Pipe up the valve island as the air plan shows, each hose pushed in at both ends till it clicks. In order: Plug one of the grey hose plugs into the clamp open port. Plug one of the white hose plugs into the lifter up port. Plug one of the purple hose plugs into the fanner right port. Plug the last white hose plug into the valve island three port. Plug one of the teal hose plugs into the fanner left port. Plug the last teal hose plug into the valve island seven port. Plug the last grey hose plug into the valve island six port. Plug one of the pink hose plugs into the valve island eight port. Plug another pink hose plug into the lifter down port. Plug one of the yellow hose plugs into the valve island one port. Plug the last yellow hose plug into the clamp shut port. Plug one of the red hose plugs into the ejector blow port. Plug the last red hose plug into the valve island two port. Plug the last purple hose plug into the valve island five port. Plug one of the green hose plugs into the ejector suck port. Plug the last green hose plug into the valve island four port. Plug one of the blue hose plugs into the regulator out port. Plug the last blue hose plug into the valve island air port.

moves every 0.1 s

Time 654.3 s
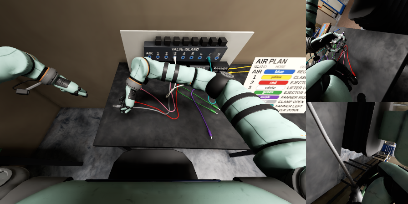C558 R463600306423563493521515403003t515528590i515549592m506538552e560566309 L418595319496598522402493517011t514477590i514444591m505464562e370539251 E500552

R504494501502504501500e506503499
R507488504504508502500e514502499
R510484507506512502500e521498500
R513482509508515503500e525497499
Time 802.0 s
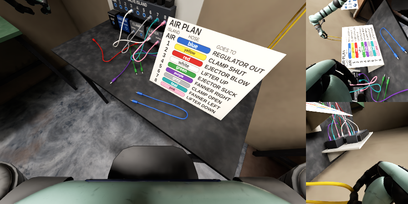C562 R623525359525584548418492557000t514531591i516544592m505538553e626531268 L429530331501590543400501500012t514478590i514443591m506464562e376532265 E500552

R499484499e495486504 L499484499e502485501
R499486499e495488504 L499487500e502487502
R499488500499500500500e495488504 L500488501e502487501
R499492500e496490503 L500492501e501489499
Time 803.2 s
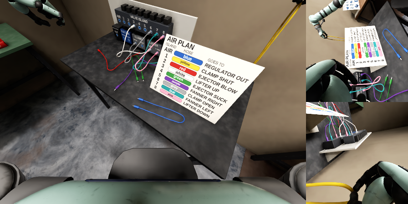C559 R623530365525585547418493557000t514531591i516544592m505538553e624535275 L429534337501591542400501500012t514478590i514443591m506464562e377535269 E500552

R503495486
R506493481500502499500t501510495i502490494
R507493476499503499500t502512493i503489492
R507493474499503500500t502513492i503487491
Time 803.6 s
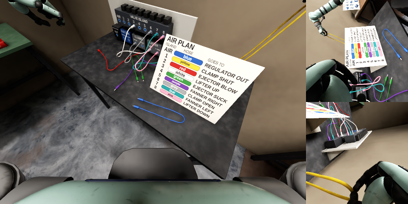C559 R625528357527585546420494560000t515531591i516544592m505538553e628534267 L429534337501591542400501500012t514478590i514443591m506464562e377535269 E500552

R507493475499502500500t502515491i503486490
R508493475499502499500t502516490i503485489
R508493475499503499500t503518488i504484487
R508494475499503499500
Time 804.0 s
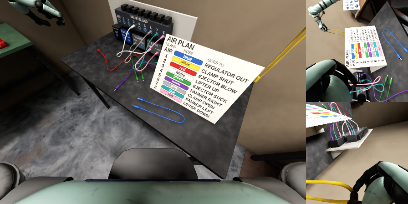C559 R629526346530585544423495563000t515531591i516544592m505538553e631530256 L429534337501591542400501500012t514478590i514443591m506464562e377535270 E500552

R508494475499503500500
R508493474499503500500
R506493475499502499500
R505494478499502499500e492466467
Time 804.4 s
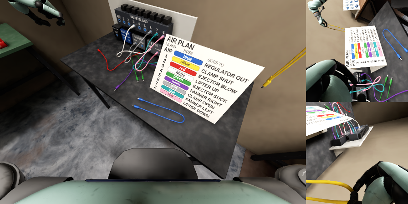C559 R633523336533585541425497566000t514531591i516544592m505538553e632522242 L429534337501591542400501500012t514478590i514443591m506464562e376535270 E500552

R505495480e489467470
R505495483499501500500t502516490i503485489e491479479
R503496488499501500500
R502498494500501500500t501511494i502489493
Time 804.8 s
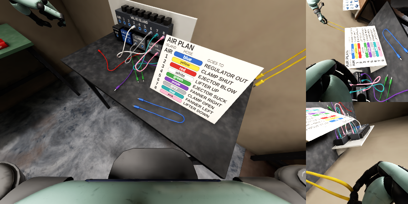C559 R635522330535585540427498568000t515531591i516544592m505538553e628512232 L429535337501591543400501500012t514478590i514443591m506464562e377535270 E500552

Rt501509495i502491494
R500499498
hold
hold
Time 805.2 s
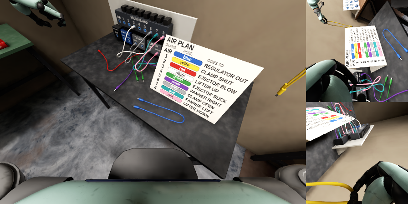C559 R635523329535585540427498568000t514530591i516544592m505538553e627511231 L429535337501591542400501500012t514478590i514443591m506464562e376535270 E500552

hold
hold
hold
hold
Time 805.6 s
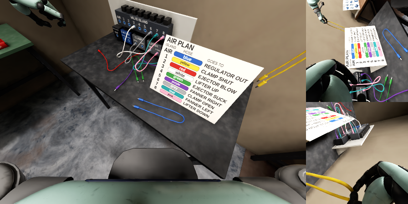C559 R635523329535585540427498568000t514530591i516544592m505538553e627511231 L429535337501591542400501500012t514478590i514443591m506464562e377535270 E500552

hold
hold
hold
hold
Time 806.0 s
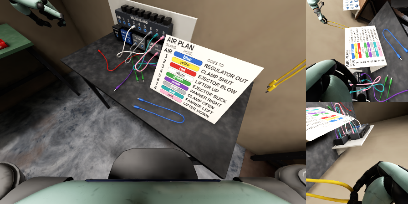C559 R635523329535585540427498568000t514530591i516544592m505538553e627511231 L429535337501591542400501500012t514478590i514443591m506464562e377535270 E500552

hold
hold
hold
hold
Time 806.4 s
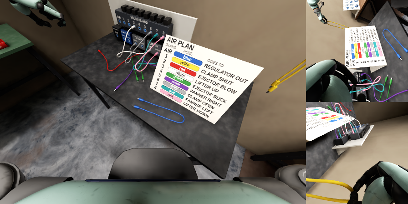C559 R635523329535585540427498568000t514530591i516544592m505538553e627511231 L429535337501591542400501500012t514478590i514443591m506464562e377535270 E500552

hold
hold
hold
hold
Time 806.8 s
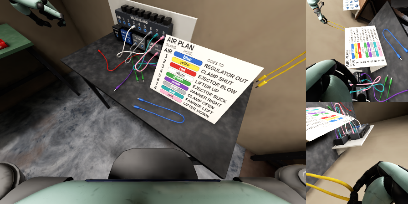C559 R635523329535585540427498568000t514530591i516544592m505538553e627511231 L429535337501591542400501500012t514478590i514443591m506464562e377535270 E500552

hold
hold
hold
hold
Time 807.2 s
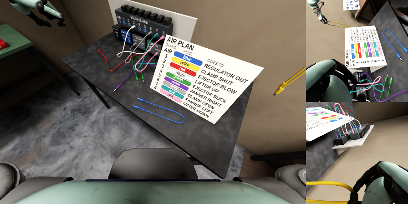C559 R635523329535585540427498568000t514530591i516544592m505538553e627511231 L429535337501591542400501500012t514478590i514443591m506464562e377535270 E500552

hold
hold
hold
hold
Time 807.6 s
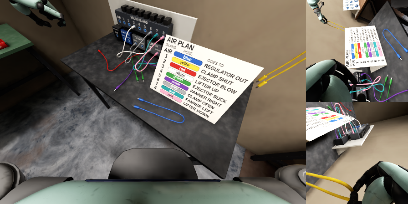C559 R635523329535585540427498568000t514530591i516544592m505538553e627511231 L429535337501591542400501500012t514478590i514443591m506464562e377535270 E500552

hold
hold
B500505495
B501515487
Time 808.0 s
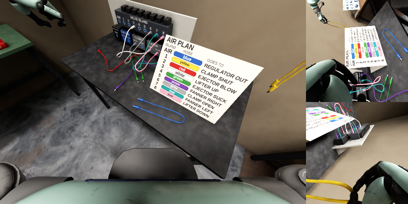C559 R635523329535585540427498568000t514530591i516544592m505538553e626511231 L429535337501591542400501500012t514478590i514443591m506464562e376535270 E500552

B503525478
R492495499 B504534470
B505543462
B506550456
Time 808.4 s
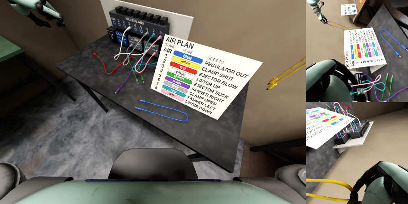C559 R634523329535585540427498568000t514530591i516544592m505538553e626511232 L428535337501591542400501500012t514478590i514443591m506464562e375536270 E500552

B507556450
B508561446
B509564443
B509565442
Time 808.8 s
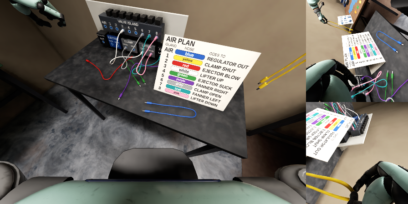C559 R635523330535585540427498568000t514530591i516544592m505538553e627511232 L429535338501590543400501500012t514478590i514443591m506464562e376535271 E500552

B509564443
B509562445
B508559448
B506553453
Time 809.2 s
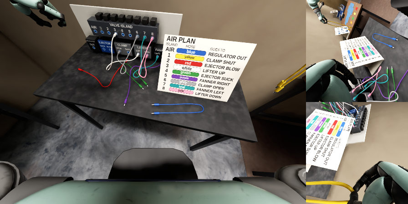C559 R635522330535585540427498568000t514530591i516544592m505538553e628511232 L429535338501591542400501500012t514478590i514443591m506464562e377535270 E500552

B505546459
B505538466
B504529474
B502520482
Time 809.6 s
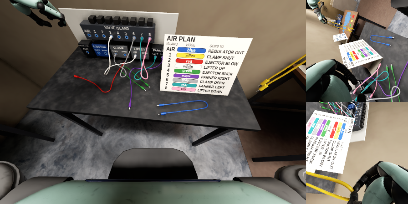C559 R636522329535585540427498568000t514530591i516544592m505538553e629511232 L429535337502591542400502500012t514478590i514443591m506464562e378535270 E500552

B501510491
B500505498
B501510501
B502519501
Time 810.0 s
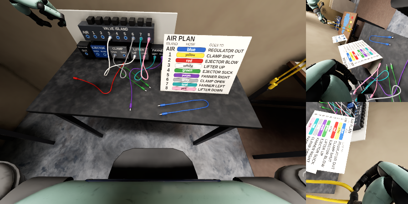C559 R635523329534585540427498568000t514530591i516544592m505538553e626511232 L429534337501590543400501500012t514478590i514443591m506464562e375535270 E500552

B502529501
B502538501
B503545501
B504552501
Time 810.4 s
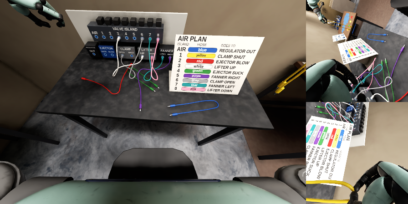C559 R634522329535585540427498568000t514530591i516544592m505538553e627511231 L428535337501591542400501500012t514478590i514443591m506464562e376535269 E500552

B504557501
B504561501
B505565502
B505567502
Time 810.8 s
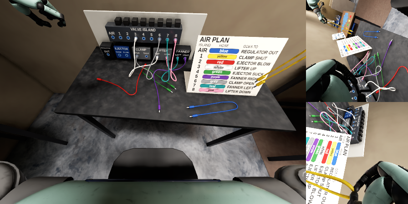C559 R635523329534585540427498568000t514530591i516544592m505538553e626511232 L429535337501591543400501500012t514478590i514443591m506464562e376535270 E500552

B505566501
B505565501
B504562501
B504558501
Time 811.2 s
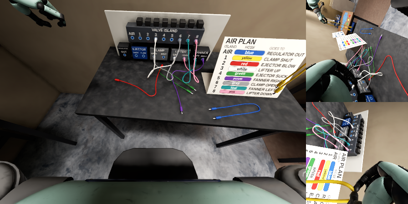C559 R635522329535585540427498568000t514530591i516544592m505538553e628511231 L429535337502591542400502500012t514478590i514443591m506464562e378535270 E500552

B504553501
B503547501
B503539501
B502531501
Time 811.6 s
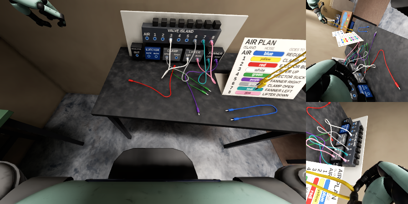C559 R635522329535585540427498568000t514530591i516544592m505538553e629511231 L429535337502591542400502500012t514478590i514443591m506464562e378535270 E500552

B501522501
B501512500
B502506501
B504511506
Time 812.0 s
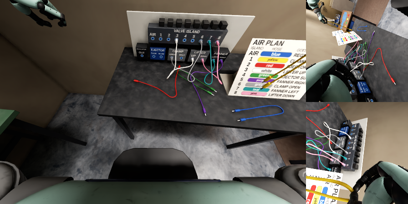C559 R636522329535585540427498568000t514530591i516544592m505538553e628511232 L429535337501590543400501500012t514478590i514443591m506464562e378535270 E500552

B509524514
B514537521
B517547526
B518551528
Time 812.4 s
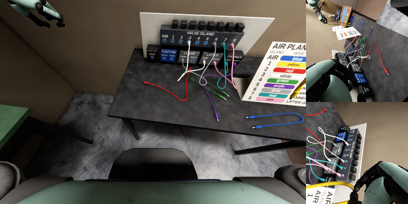C559 R634523330534585540427497568000t514530591i516544592m505538553e621511235 L427534338501590543400501500012t514478590i514443591m506464562e370536270 E500552

B518550527
B515543524
B511532519
B507518511
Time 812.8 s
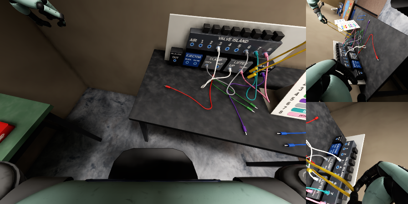C559 R636522329535585539427499568000t514530591i516544592m505538553e630511230 L429536337502591542400502500012t514478590i514443591m506464562e379535268 E500552

hold
hold
hold
hold
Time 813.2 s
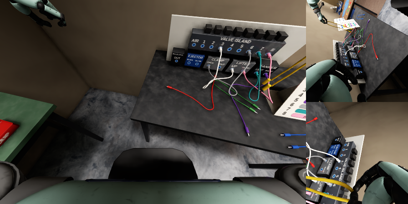C559 R635523329535585540427498568000t514530591i516544592m505538553e626511231 L429535337501590543400501500012t514478590i514443591m506464562e376535270 E500552

hold
hold
hold
hold
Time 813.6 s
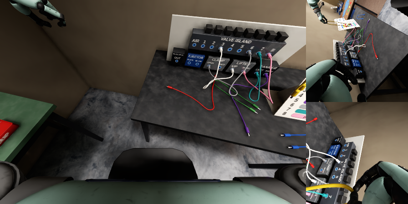C559 R635522329535585540427498568000t514530591i516544592m505538553e628511231 L429535337501591542400501500012t514478590i514443591m506464562e377535270 E500552

hold
hold
hold
hold
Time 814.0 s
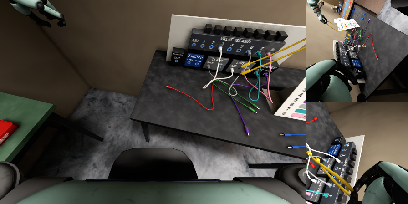C559 R635523329535585540427498568000t514530591i516544592m505538553e627511231 L429535337501591543400501500012t514478590i514443591m506464562e376535270 E500552

hold
hold
hold
hold
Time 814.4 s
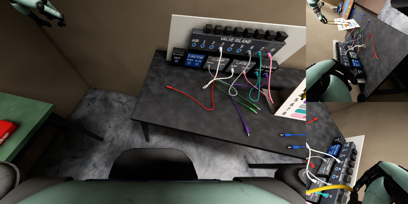C559 R635523329535585540427498568000t514530591i516544592m505538553e627511231 L429535337501591542400501500012t514478590i514443591m506464562e377535270 E500552

hold
hold
hold
hold
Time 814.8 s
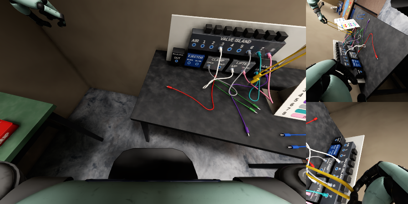C559 R635522329535585540427498568000t514530591i516544592m505538553e627511231 L429535337501591542400501500012t514478590i514443591m506464562e377535270 E500552

hold
hold
hold
hold
